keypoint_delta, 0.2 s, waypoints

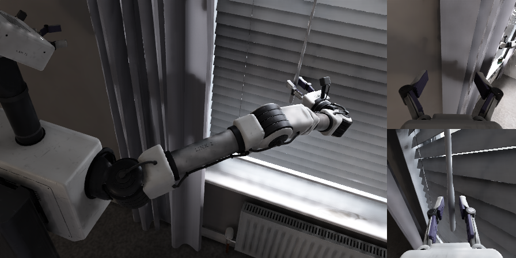R 356 798 1033, -41 1 91, 91 0 41, 34. L -453 700 1180, 90 7 43, 43 2 -90, 96. Camera 2021, 0 70 71, 100 -1 0

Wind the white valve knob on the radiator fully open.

R501499493503501502503501500 L500500500500500499500499499
